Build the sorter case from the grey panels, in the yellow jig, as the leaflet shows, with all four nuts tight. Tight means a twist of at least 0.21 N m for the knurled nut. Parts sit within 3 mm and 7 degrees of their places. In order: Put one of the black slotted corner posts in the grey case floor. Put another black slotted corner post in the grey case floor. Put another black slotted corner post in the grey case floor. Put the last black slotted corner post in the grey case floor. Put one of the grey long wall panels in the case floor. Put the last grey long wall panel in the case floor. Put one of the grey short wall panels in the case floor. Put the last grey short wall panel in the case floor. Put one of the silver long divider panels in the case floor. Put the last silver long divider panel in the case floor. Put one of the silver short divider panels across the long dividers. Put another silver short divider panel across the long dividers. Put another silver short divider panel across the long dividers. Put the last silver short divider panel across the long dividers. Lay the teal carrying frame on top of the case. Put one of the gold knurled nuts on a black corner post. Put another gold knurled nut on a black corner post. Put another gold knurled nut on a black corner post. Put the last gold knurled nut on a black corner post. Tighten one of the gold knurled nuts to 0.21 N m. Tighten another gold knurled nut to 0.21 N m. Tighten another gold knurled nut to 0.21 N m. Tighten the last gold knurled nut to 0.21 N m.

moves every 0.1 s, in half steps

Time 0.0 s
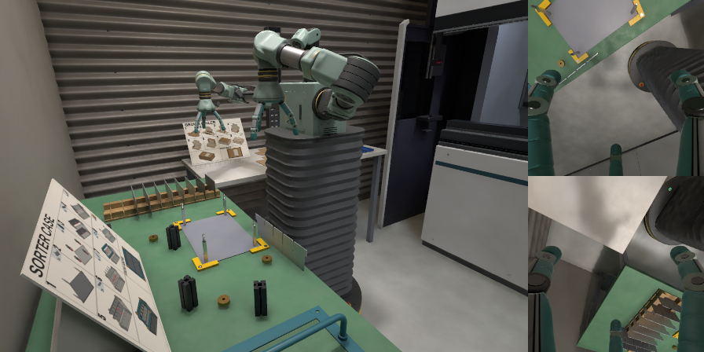C519 R425558628500600500544500410142t500418647i571541647m429541647e460519685 L504538473500600500456500590142t500582647i571459647m429459647e557502433

R503498501 L503498501
B502502504
B507508513
R502496496 B514517525
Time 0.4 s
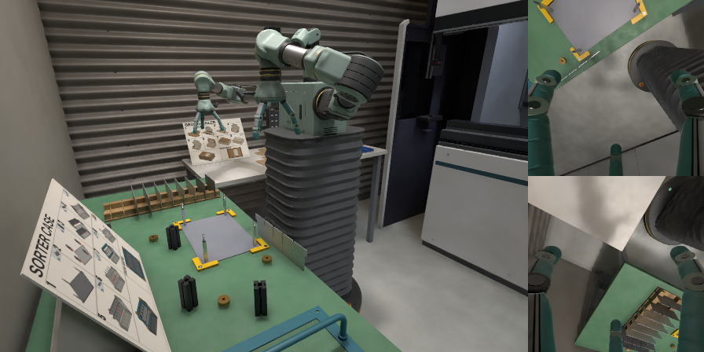C519 R423559623500600499546500411142t500418647i571541647m429541647e458519682 L506538471500600499453501588142t500582647i571459647m429459647e558502431

B521526538
B527534550
B532540560
B536546567
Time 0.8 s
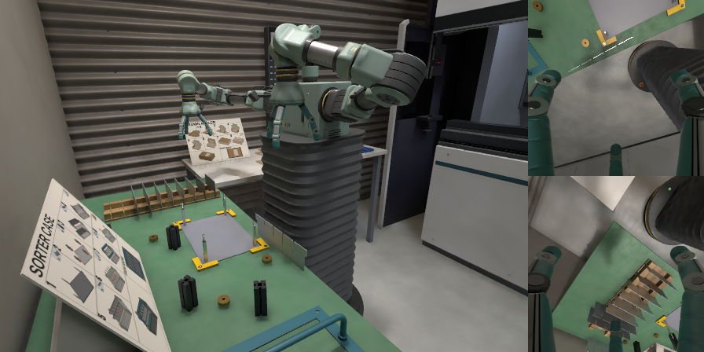C519 R413558581500600500559500419142t500418647i571541647m429541647e440519649 L519539443500600500440500580142t500582647i571459647m429459647e576502416

B538550573
B539552577
B540553578
B540552577
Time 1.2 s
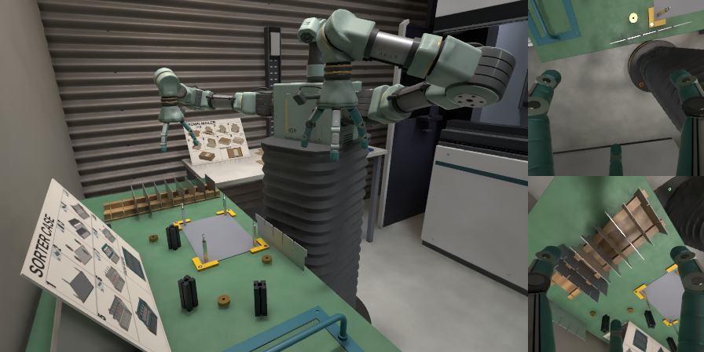C519 R411558522500600500576500435142t500418647i571541647m429541647e422519595 L545538411500600500424500565142t500582647i571459647m429459647e606502397

B538550573
B535546567
B531540559
B526533550
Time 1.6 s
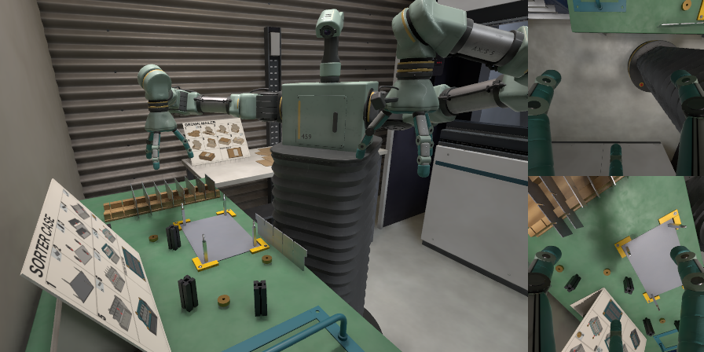C519 R420558471500600501587501450142t500418647i571541647m429541647e417519544 L573539388500600500413500549142t500582647i571459647m429459647e636502386

B520525539
B514517526
B507508513
hold
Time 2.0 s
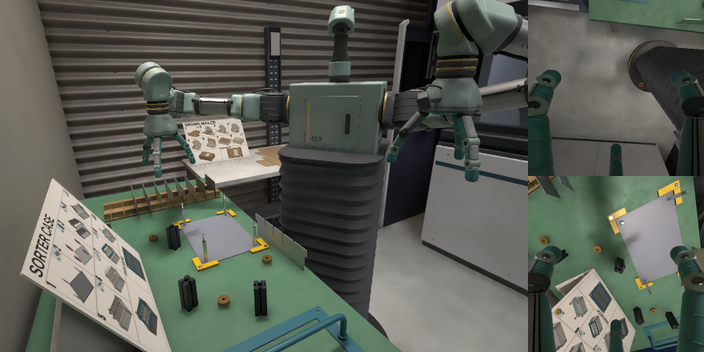C519 R426558455500600501590501456142t500418647i571541647m429541647e417519523 L583539383500600500410500543142t500582647i571459647m429459647e649502384

hold
hold
hold
hold
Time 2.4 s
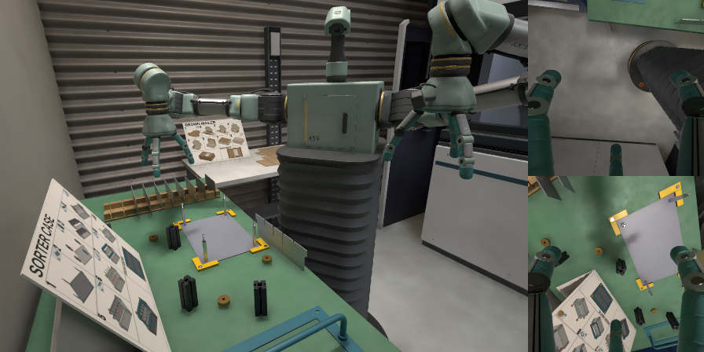C519 R424558456500600500590500456142t500418647i571541647m429541647e417519523 L582538384500600500410500543142t500582647i571459647m429459647e649502384

hold
hold
hold
hold
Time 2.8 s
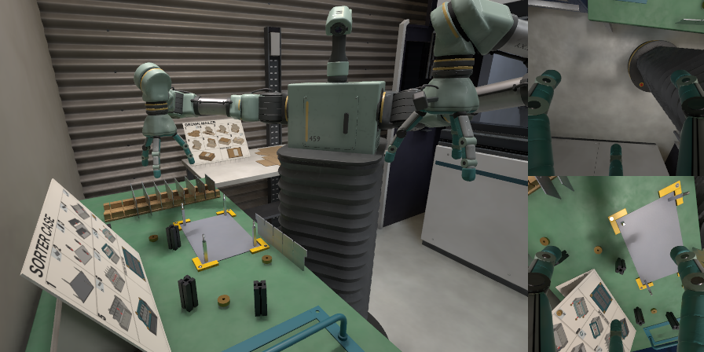C519 R425558455500600500590500456142t500418647i571541647m429541647e417519522 L582539383500600500410500543142t500582647i571459647m429459647e649502384

hold
hold
hold
R510504482500490500500t500506500i495497500m505497500
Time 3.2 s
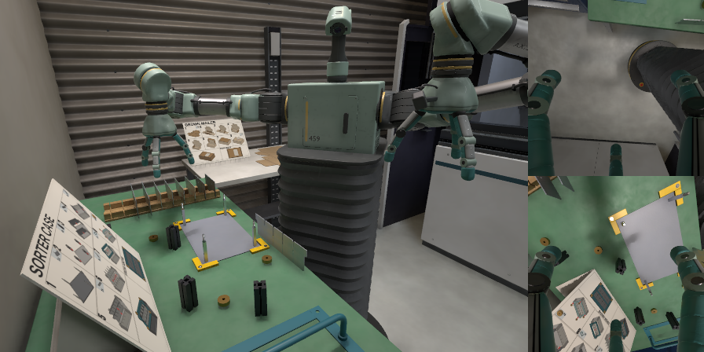C519 R425558456500600500590500456142t500418647i571541647m429541647e417519522 L582538383500600500410500543142t500582647i571459647m429459647e649502384

R518512467500482500500t500512500i490494500m510494500
R526520445500470500500t500511500i490494500m510494500
R530526432500464500500t500509499i491495499m509495499
R535532422500458500500t500506500i491495500m509495500
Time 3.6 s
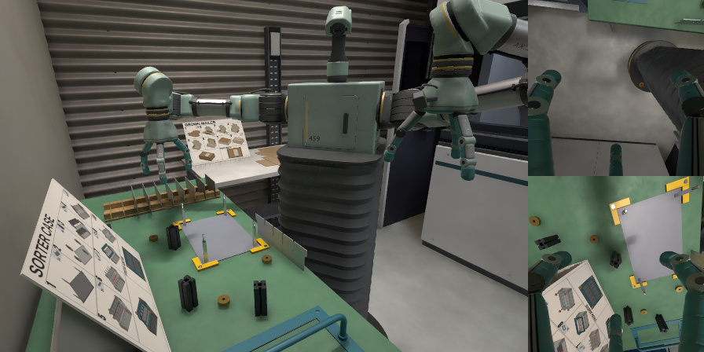C519 R428562447500600501596500471119t500432647i558533647m442533647e416520515 L582538383500600500410500543142t500582647i571459647m429459647e649502384

R538534415500454500500t500505500i490495500m510495500
R542534413498452501500t500506500i490494500m510494500
R543534410498452501500t500507500i490494500m510494500
R543532410498452501500t500508500i490494500m510494500
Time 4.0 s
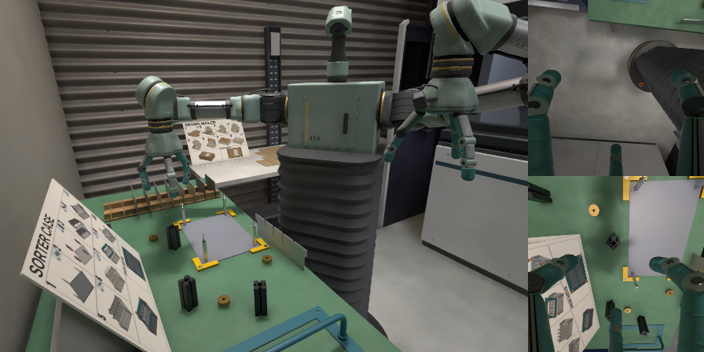C519 R435568432500600501600500498096t500440647i546527647m454527647e416521500 L582538383500600500410500543142t500582647i571459647m429459647e649502384

R541532411500452500500t500508500i490494500m510494500
R541532411500452500500t500508500i490494500m510494500
R539532412498452501500t500508500i490494500m510494500
R539532412498452501500t500509500i489494500m511494500
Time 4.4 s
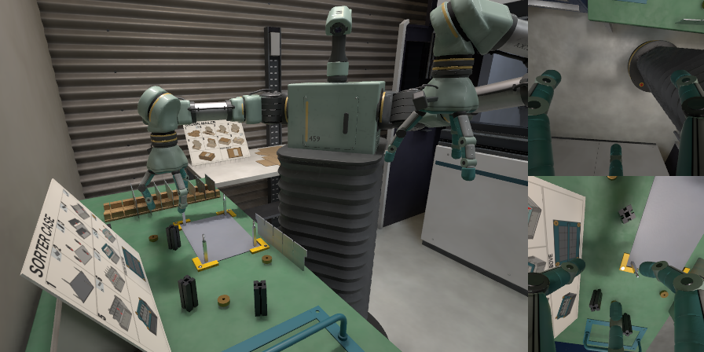C519 R441574417500600501597500525072t500450647i535520647m465520647e419523485 L582539383500600500410500543142t500582647i571459647m429459647e649502384

R537532413497452499500t500511500i490495500m510495500
R539532412497452499500t500512500i495497500m505497500
R539532412500452500500t500512500i497498500m503498500
R540532410498452501500t500502499i498499499m502499499
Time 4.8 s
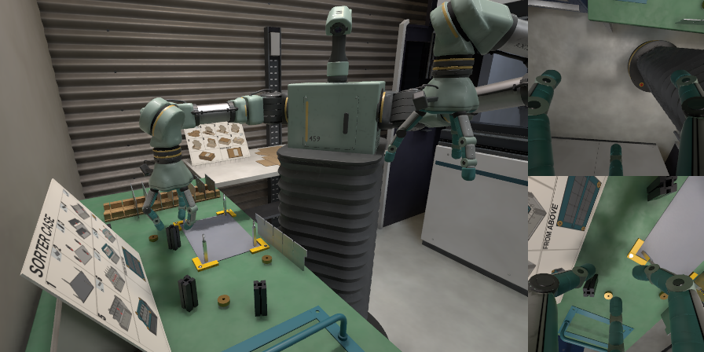C519 R447579402500600501586500550051t500464647i528516647m472516647e424525471 L583538383500600500410500543142t500582647i571459647m429459647e649502384

R540532410498452501500t500508497i487492495m513492495
R539534412498454501500t500504500i499500500m501500500
R537534416498454501500t500503501i502501501m498501501
R533538425498458501500t500502501
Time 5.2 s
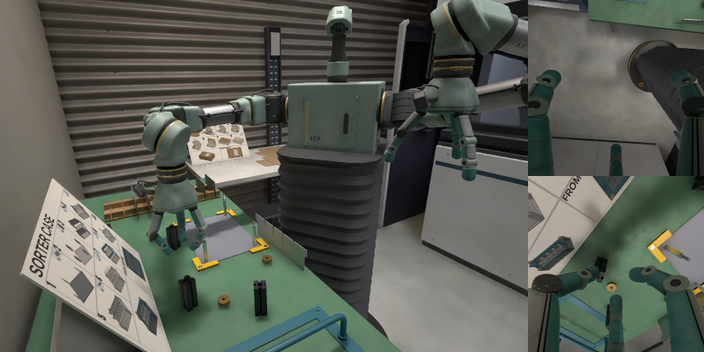C519 R454585387500600501570500571045t500467646i525514646m475514646e432526457 L583539383500600500410500543142t500582647i571459647m429459647e649502384

R528538437497464499500
R520538456500472500500t500502500
R513534471500480500500
R508524486
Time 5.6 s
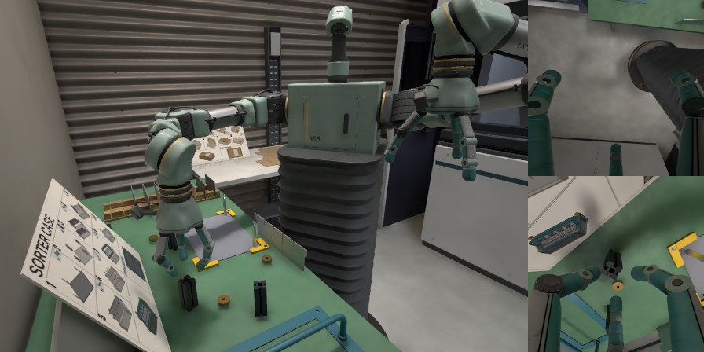C519 R457592379500600501558499581046t500469646i526515647m473515647e439529448 L583539383500600500410500543142t500582647i571459647m429459647e649502384

hold
R501502502497498499500
hold
hold
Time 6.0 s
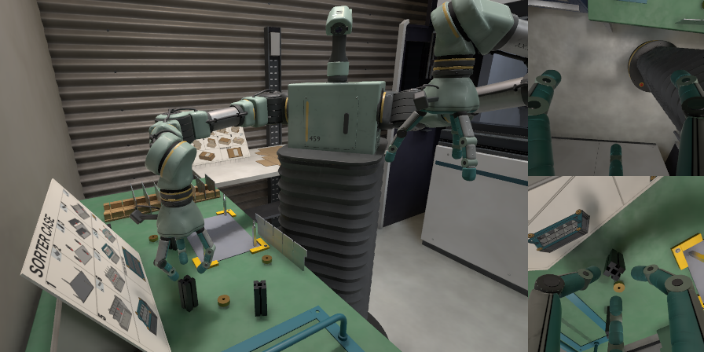C519 R457593379500600500557500582046t500469646i527515647m473515647e440530448 L583539383500600500410500543142t500582647i571459647m429459647e649502384

hold
R498510501
R496522500500502500500
R497532499
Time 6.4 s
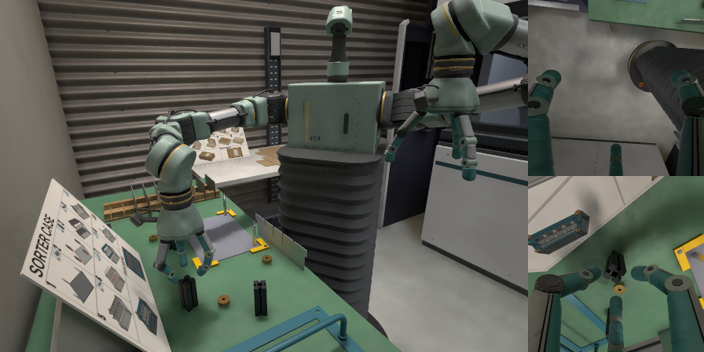C519 R457595378500600500557500582046t500469646i527515647m473515647e440531448 L583539383500600500410500543142t500582647i571459647m429459647e649502384

R498538501
R500538500
R499538503
R499534503
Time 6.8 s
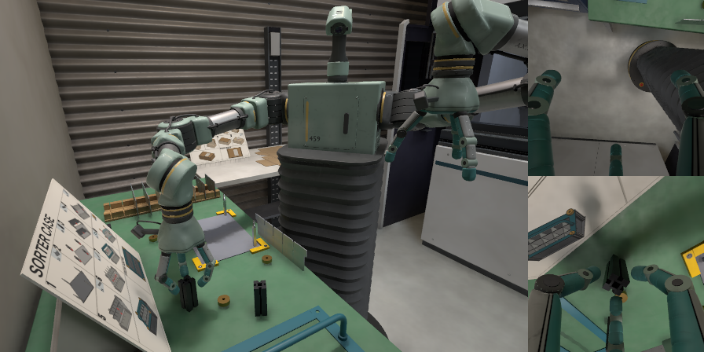C519 R457601378500600500558500582046t500469646i527515647m473515647e441535447 L583539383500600500410500543142t500582647i571459647m429459647e649502384

R499526503
R499516503
hold
hold
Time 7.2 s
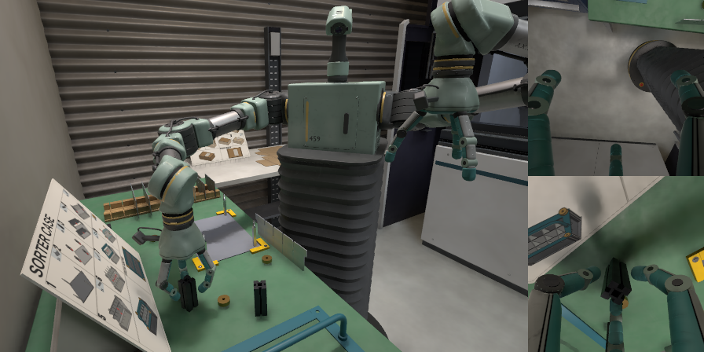C519 R457605378500600500558500582046t500469646i527515647m473515647e441537447 L583539383500600500410500543142t500582647i571459647m429459647e649502384

R499498503
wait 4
R500494504
hold
hold
hold
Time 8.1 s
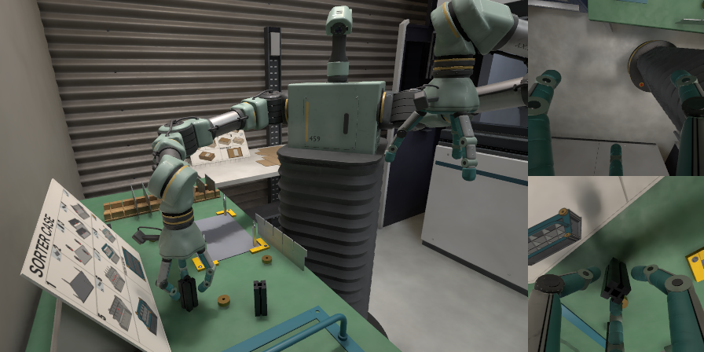C519 R457604378500600500558500582046t500469646i527515647m473515647e441537448 L583539383500600500410500543142t500582647i571459647m429459647e649502384

hold
R500498504t500508500i493496500m507496500
R500500504t500503500i498499500m502499500
Rt500506498i492495497m508495497
Rt500505500i495497500m505497500
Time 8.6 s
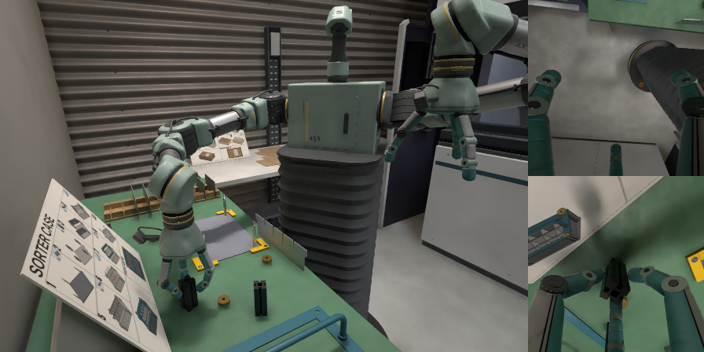C519 R457604378500600500558500582033t500475646i521512645m479512645e441537448 L583539383500600500410500543142t500582647i571459647m429459647e649502384

Rt500504500i497498500m503498500
Rt500502501i501501501m498502501
Ri499500500m501500500
Rt500505498i492496497m508496497
Rt500510495i485492493m515491493
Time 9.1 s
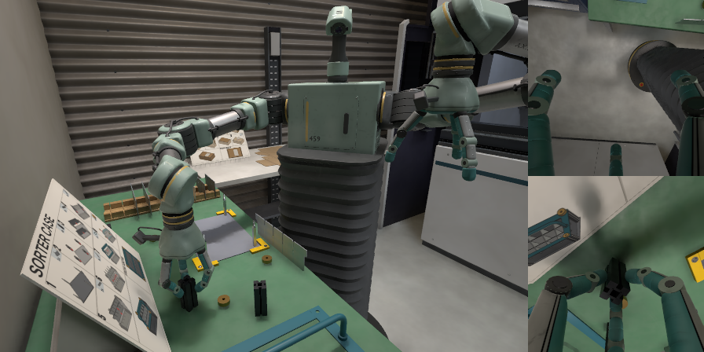C519 R457605378500600500558500582028t500479646i519511646m481511646e441537448 L583539383500600500410500543142t500582647i571459647m429459647e649502384

Rt500513494i482490491m518490491
hold
R499496503t500509496m517493492
Ri483493492
R499488503498502501500
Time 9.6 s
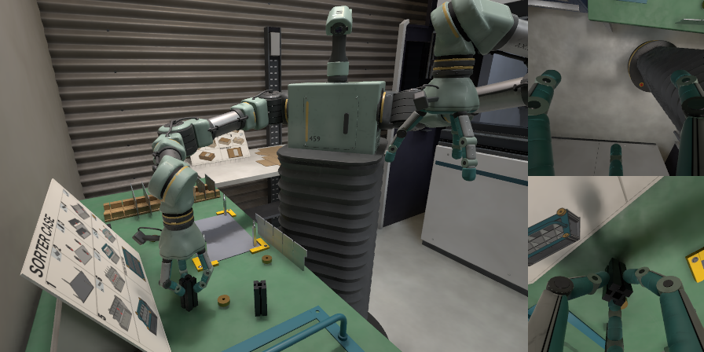C519 R457605378500600500558500582023t500482644i518509645m482509645e441537448 L583539383500600500410500543142t500582647i571459647m429459647e649502384

R500472504m517494492
R503452517498506501500
R504436539500514500500
R508428565500522500500
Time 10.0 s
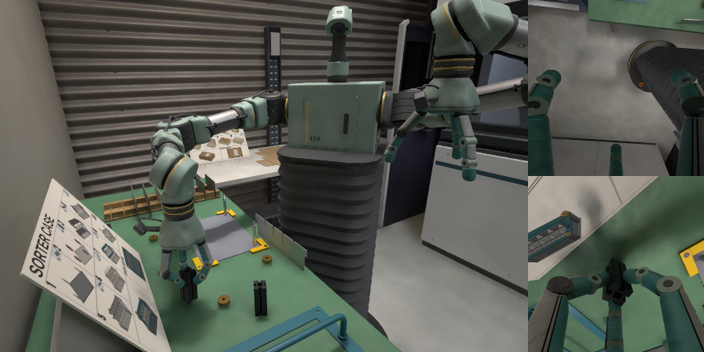C519 R457599380499600499560501580023t500482644i518509645m482509645e439534450 L583539383500600500410500543142t500582647i571459647m429459647e649502384

R508428588499528498500
R507432603501530497500t500508497i482494492m518495492
R502436610502532499500
R501440613502534499500
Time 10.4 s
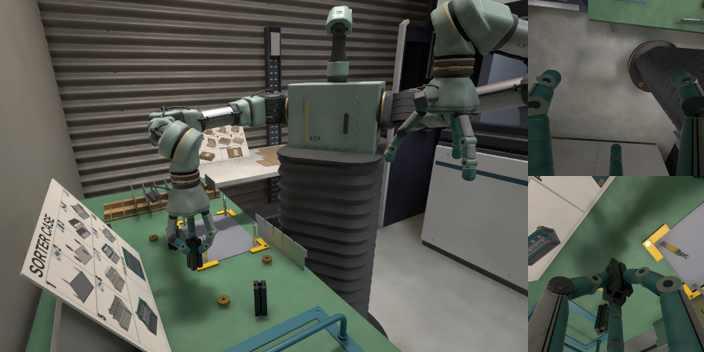C519 R458588395500600499572501569023t500483645i518509646m482510645e430529461 L583538383500600500410500543142t500582647i571459647m429459647e649502384

R504444614502536499500
R506452610500534500500t500507497i481494491
R506464601502530499500
R505482580502524499500
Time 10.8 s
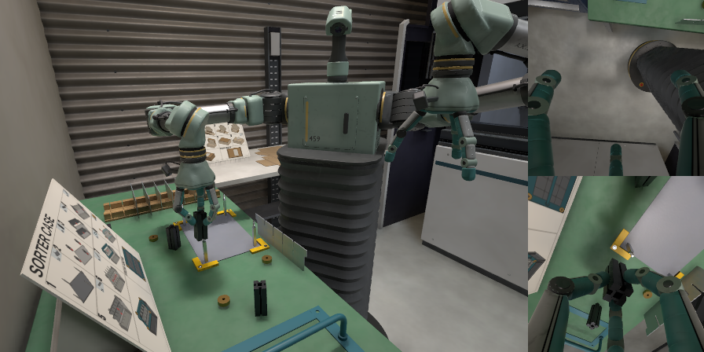C519 R458580413499600499584501554023t500483645i518509646m482510646e423526474 L583538383500600500410500543142t500582647i571459647m429459647e649502384

R503502554502516499500i481495491
R502514531502510499500m518495491
Rm519495491
Rt500506497i481494490
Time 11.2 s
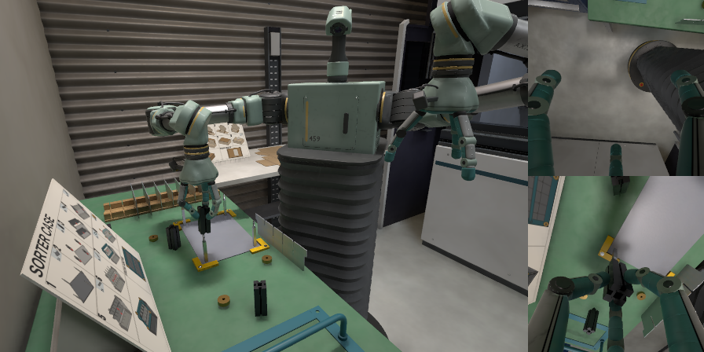C519 R459581419500600499588500547023t500483645i518510646m482510646e421528479 L583539383500600500410500543142t500582647i571459647m429459647e649502384

hold
hold
Ri481495491
R497498502502500496500
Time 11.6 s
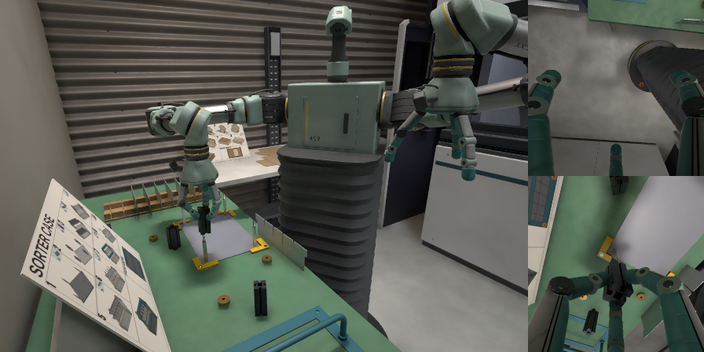C519 R459582420500600500588500547023t500483644i518509646m482510646e421528479 L583539383500600500410500543142t500582647i571459647m429459647e649502384

R490498499504500491500
R487500498505500488500t500505498
R490502499
R494506501
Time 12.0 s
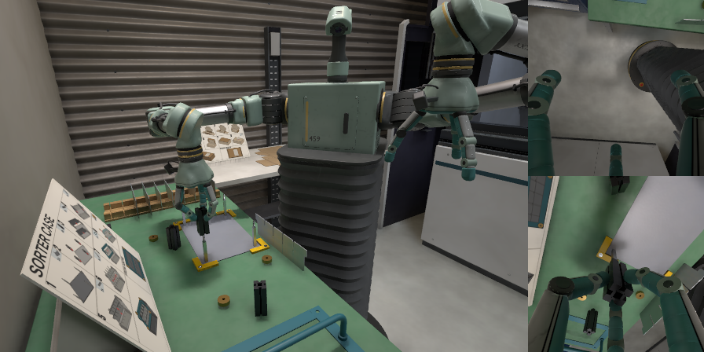C519 R457582419505600502588494547023t500483645i518509646m482510646e421529480 L582539383500600500410500543142t500582647i571459647m429459647e649502384

R498510501
R499510503m520495491
R501512502
R501508502
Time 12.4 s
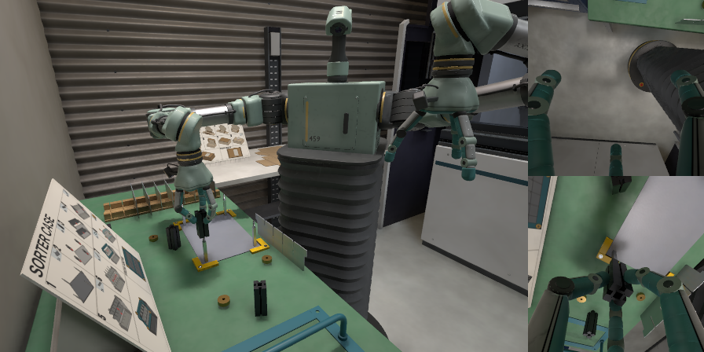C519 R457584419506600502588494547023t500483645i518509646m482510646e421530480 L583538383500600500410500543142t500582647i571459647m429459647e649502384

Rt500505498
Ri480496490
hold
hold
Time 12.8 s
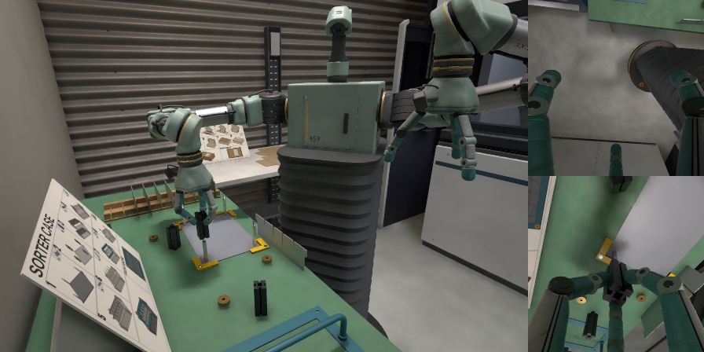C519 R457585419506600502588494547023t500483645i518510646m482510646e421530480 L583539383500600500410500543142t500582647i571459647m429459647e649502384

R501508502t500504498
R499518503
R501532502498498501500
R501540502m520496490
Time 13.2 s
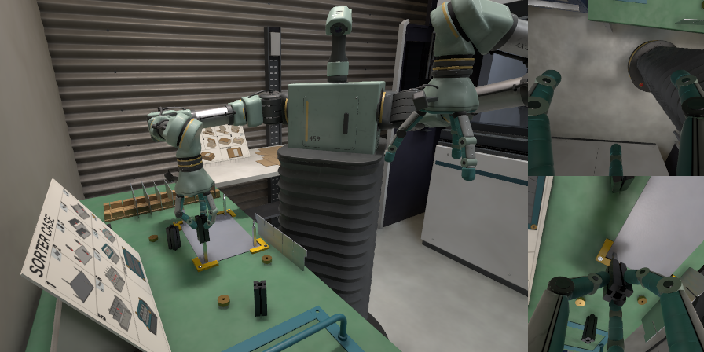C519 R457589419505600502588494548023t500483645i518510646m482510646e421532481 L583539383500600500410500543142t500582647i571459647m429459647e649502384

R501546502
R501548502m520496491
R501548502
R501546502
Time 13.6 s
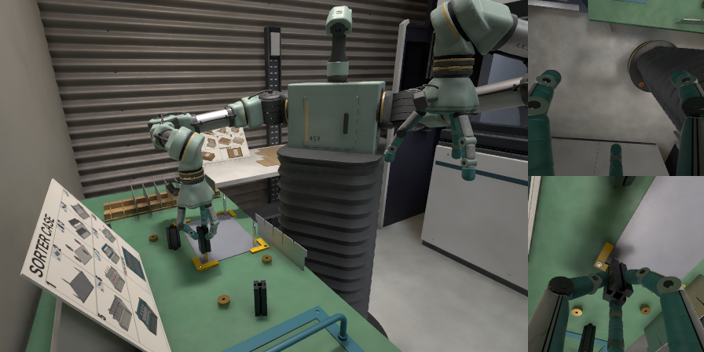C519 R457597419505600502588495548023t500483645i518510646m482510646e421536481 L583539383500600500410500543142t500582647i571459647m429459647e649502384

R499542503t500503499
R498534501
R499526503
R499518503
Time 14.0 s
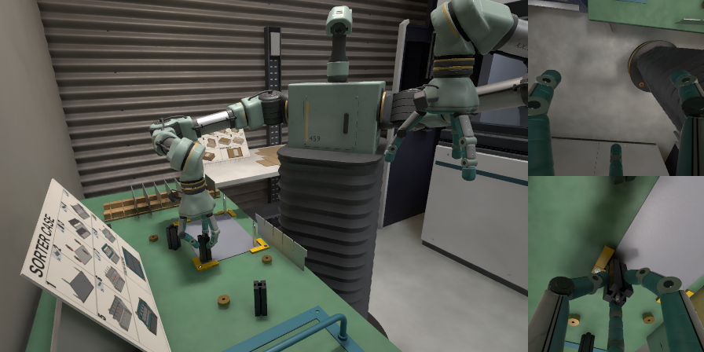C519 R457603419505600502588495548023t500483645i518510645m482510646e422540481 L583539383500600500410500543142t500582647i571459647m429459647e649502384

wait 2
Ri480496490m521496490
hold
Rt500502499
hold
R499498503t500501500i490498496m511498496
Rt500501500i499500500m501500500
Rt500499500i501501500m499501500
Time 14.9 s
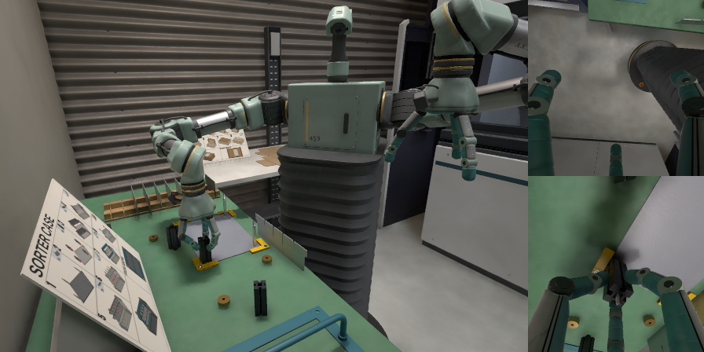C519 R457604419505600501588495548025t500482645i518510646m481511646e422541481 L583539383500600500410500543142t500582647i571459647m429459647e649502384

R499498503t500497500i502501500m498501500
Rt500495500i503502500m498502500
Rt500491501i507504500m494504500
Rt500491501m493505500
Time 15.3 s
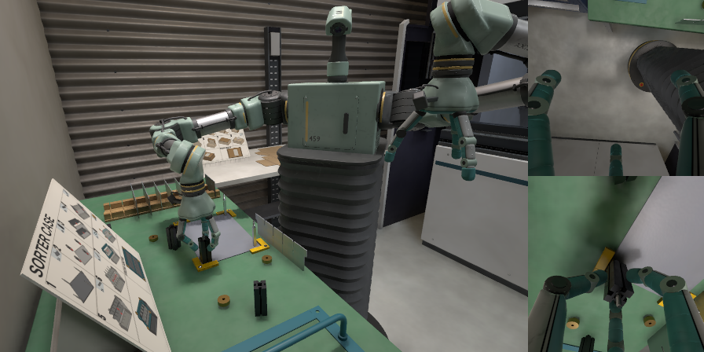C519 R457604419505600501588495548034t500477645i522512646m477513647e422541481 L583538383500600500410500543142t500582647i571459647m429459647e649502384

Rt500493501m496503500
Rt500496501
hold
R501490502t500498500i501501501
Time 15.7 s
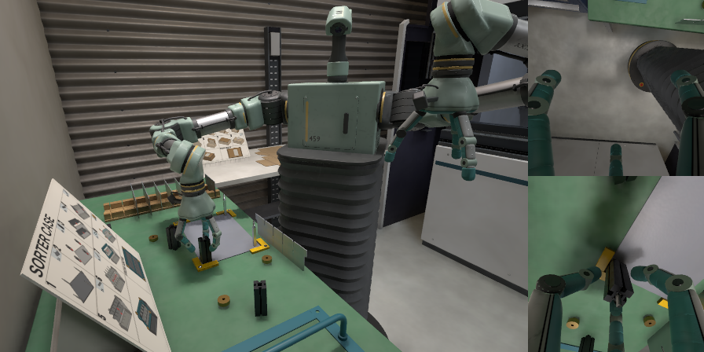C519 R457604419505600501588495548045t500470647i526515646m473516647e422541481 L583539383500600500410500543142t500582647i571459647m429459647e649502384

R501478502t500499500
R501462502
R501446502
R483436510
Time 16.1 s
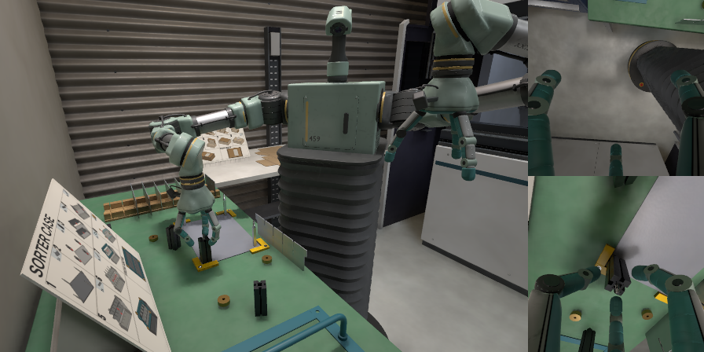C519 R457598419505600501588495548047t500469647i527516647m473516647e422538481 L583539383500600500410500543142t500582647i571459647m429459647e649502384

R450430522
R412440533499498503500
R383458541
R366478544
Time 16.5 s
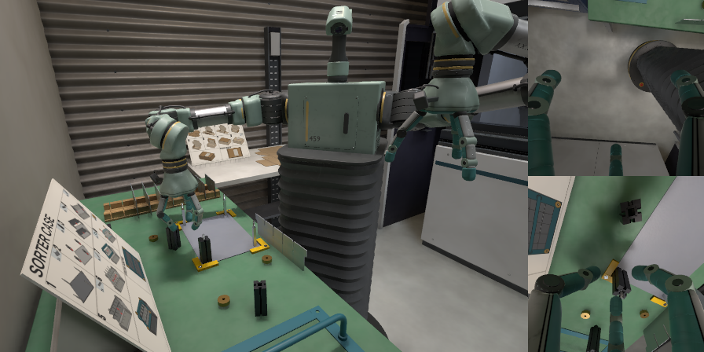C519 R443589424504600501587496549047t500469647i527516647m473516647e419531489 L583538383500600500410500543142t500582647i571459647m429459647e649502384

R360492545499500503500
R357498544
R357500544500498504500
R357498544499498505500
